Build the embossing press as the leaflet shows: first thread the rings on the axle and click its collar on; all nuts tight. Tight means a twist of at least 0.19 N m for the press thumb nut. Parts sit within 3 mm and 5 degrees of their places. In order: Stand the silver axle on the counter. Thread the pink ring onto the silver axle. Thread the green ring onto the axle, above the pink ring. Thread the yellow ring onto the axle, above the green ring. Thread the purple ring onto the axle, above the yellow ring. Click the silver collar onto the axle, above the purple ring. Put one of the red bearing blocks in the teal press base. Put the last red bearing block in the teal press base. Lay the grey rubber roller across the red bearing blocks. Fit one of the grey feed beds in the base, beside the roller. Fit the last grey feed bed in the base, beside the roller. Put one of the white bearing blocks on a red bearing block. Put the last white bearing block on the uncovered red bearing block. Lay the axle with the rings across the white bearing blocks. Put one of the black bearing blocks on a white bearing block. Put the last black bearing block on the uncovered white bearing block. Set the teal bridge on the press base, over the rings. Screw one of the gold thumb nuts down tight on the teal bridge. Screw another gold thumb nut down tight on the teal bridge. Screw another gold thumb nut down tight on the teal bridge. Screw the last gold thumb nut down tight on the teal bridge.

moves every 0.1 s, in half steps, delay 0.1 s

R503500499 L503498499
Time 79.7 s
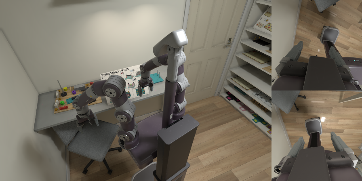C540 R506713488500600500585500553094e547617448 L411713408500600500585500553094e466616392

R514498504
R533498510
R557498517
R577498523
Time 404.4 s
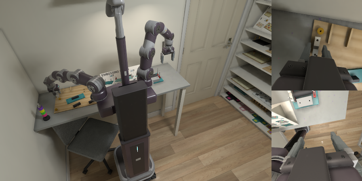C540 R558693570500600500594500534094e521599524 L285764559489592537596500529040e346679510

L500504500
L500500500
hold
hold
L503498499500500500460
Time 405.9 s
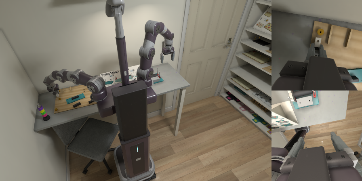C540 R558693570500600500594500534094e521599524 L285761559488592537596500529017e346676510

L505460497
L512460489
L522462478
L535456463
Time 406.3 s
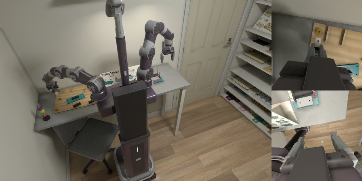C540 R558693570500600500594500534094e521599524 L287753557488592537596500529017e347665508

L545448452501500498500
L554446450
L562452453497500497500
L567460457493500496500
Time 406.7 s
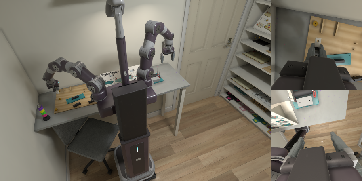C540 R558693570500600500594500534094e521599524 L298742547488592537595500530017e354645503

L570468460491500495500
L574472461489500496500
L576474462489500494500
L576474460491500495500
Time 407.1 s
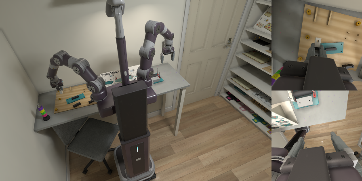C540 R558693570500600500594500534094e521599524 L313736538490595531595500530017e363632500

L578476460491500495500
L578476460489498494500
L576474462489498494500
L574474461490500497500
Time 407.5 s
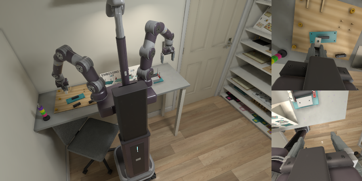C540 R558693570500600500594500534094e521599524 L330730530492597525595500532017e373621496

L574476461490500497500
L574478461489498494500
L574476459489498494500
L574474461489500494500
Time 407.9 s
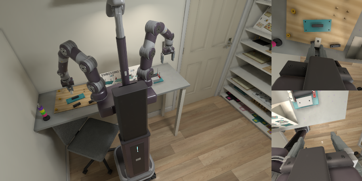C540 R558693570500600500594500534094e521599524 L346725521494598518595500533017e385612492

L575474464489500494500
L575476464491498495500
L571476464491498495500
L554482471493500496500
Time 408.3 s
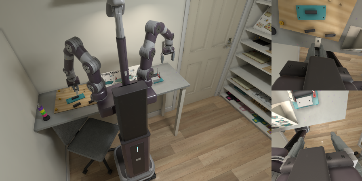C540 R558693570500600500594500534094e521599524 L362720514496599511594500534017e397605487

Re498500499 L533488481495500496500e520484492
L513494492e504490499
L503500499498500499500e499496502
L498500499
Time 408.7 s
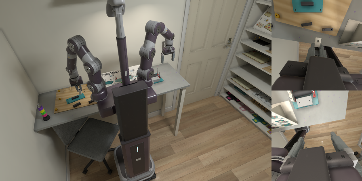C540 R558693570500600500594500534094e521599524 L367719511497600509594500534017e400603486

hold
hold
hold
hold
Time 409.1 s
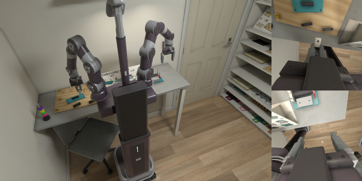C540 R558693570500600500594500534094e521599524 L367719511497600508594500534017e400603486

B499495500
B497489500
B495483500
B493477500
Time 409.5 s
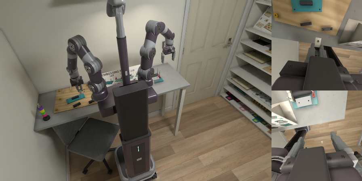C540 R562692570500600500594500534094e525599525 L370719512498600508594499534017e404603486

B492471500
B490466500
B489461500
B488456500
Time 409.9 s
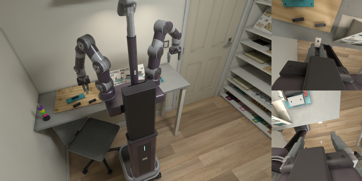C540 R578693571500600500594500534094e541599526 L386719512497600509594500534017e420603487

B486452500
B485448500
B484443500
B483440500
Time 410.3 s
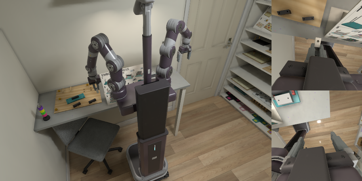C540 R601693573500600500594500534094e564599527 L410719514497600509594500534017e443603489

L504498499 B482438500
B482435499
B481433499
B481432500
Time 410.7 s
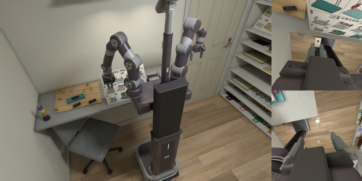C540 R631693575500600500594500533094e594599529 L439719516497600508594500534017e473603491

B480431500
B480430500
B481431500
B481431500
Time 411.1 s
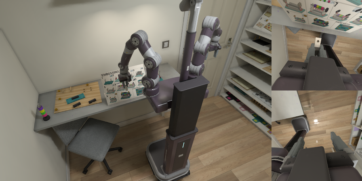C540 R664693577500600500594500533094e626599531 L472719518497600509594500534017e505603493

B480432500
B481434500
B482437500
B483439500
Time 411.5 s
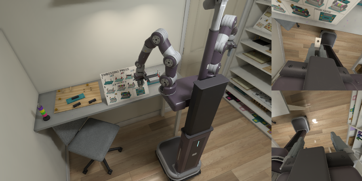C540 R694693579500600500594500533094e656599533 L502719520497600508594500534017e535603495

B484442500
B484445500
B485449500
B487453500
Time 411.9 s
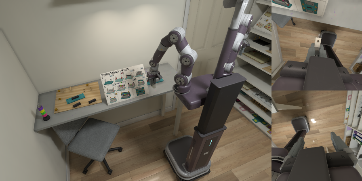C540 R720693580500600500594500533094e682599535 L528719522497600508594500534017e561603496

B488458500
B489462500
B491467499
B493473499
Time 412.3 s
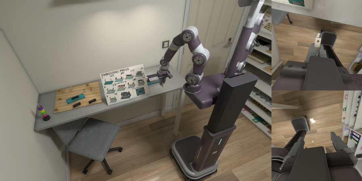C540 R737693581500600500594500533094e699599536 L546719523497600509594500533017e578603497

B494479500
B495485500
B497491500
hold
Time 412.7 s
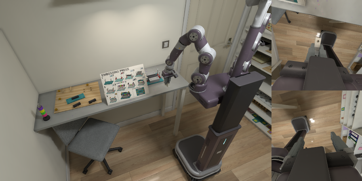C540 R745693582500600500594500533094e707599536 L553718523497600508594500533017e586603498

hold
hold
hold
hold
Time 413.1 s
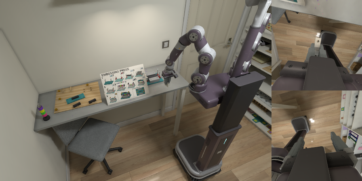C540 R744693582500600500594500533094e707599536 L552719524497600508594500533017e586603498

hold
L501500517
L498502537502500501500
L496504558504500501500
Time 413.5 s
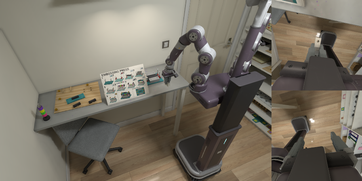C540 R745693581500600500594500533094e707599536 L553719527497600508594500533017e585604500

L496504570506500502500
L498506577506500500500
L497506579506500500500
L497506579506500502500
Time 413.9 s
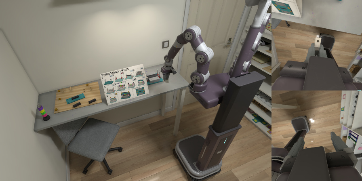C540 R744693582500600500594500533094e707599536 L552721544496599511594500534017e582607509

L497506579508500502500
L497506579
L498506577506500500500
L496506577508500501500
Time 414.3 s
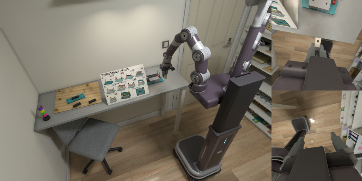C540 R744693582500600500594500533094e707599536 L551722561495599514594500534017e580611518

L496506578
L496506578506500502500
L496506577508500502500
L496508577510500503500
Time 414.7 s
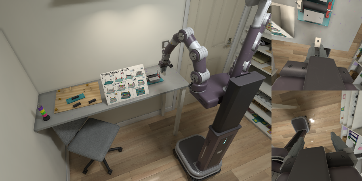C540 R744693582500600500594500533094e707599536 L550724579494598518594500534017e578616528

L494510576510500503500
L492512577511502504500
L490512577513502504500
L490512575515500505500
